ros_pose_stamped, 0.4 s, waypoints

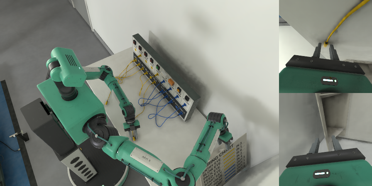R 570 -652 1093, 11 -51 -85, 11 86 -50, 44. L 279 -211 821, -27 -58 -77, 91 -41 -1, 29. Base. Camera -26 -627 2127, 37 43 -82, 77 -64 0
right_pose: {position: {x: 0.5704, y: -0.6522, z: 1.0925}, orientation: {x: 0.037, y: 0.962, z: -0.263, w: 0.066}}
right_gripper: {position: 0.0437}
left_pose: {position: {x: 0.2787, y: -0.2108, z: 0.8208}, orientation: {x: 0.788, y: 0.512, z: -0.289, w: 0.183}}
left_gripper: {position: 0.0287}
base: {forward: 0.0000, left: 0.0000, turn_left: 0.000}

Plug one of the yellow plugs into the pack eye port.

right_pose: {position: {x: 0.5706, y: -0.6522, z: 1.0925}, orientation: {x: 0.037, y: 0.962, z: -0.263, w: 0.066}}
left_pose: {position: {x: 0.2791, y: -0.2109, z: 0.8148}, orientation: {x: 0.788, y: 0.512, z: -0.289, w: 0.183}}
